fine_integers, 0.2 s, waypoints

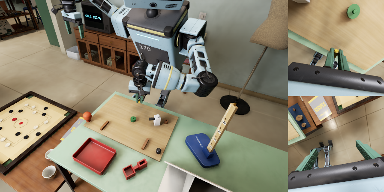R 437 -345 314, 0 0 -100, 0 -100 0, 110. L 460 156 62, -6 -4 -100, 48 -88 0, 12. Base. Camera 1004 532 638, -65 -42 -63, -57 82 4
43654,-34480,31430,-31416,15,-6,11000,46024,15615,6243,30191,7758,-1087,1227,0,0,0

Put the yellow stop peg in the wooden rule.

43649,-34475,31436,-31412,12,-7,11000,45982,19020,7261,29311,9617,-595,0,0,-1,0
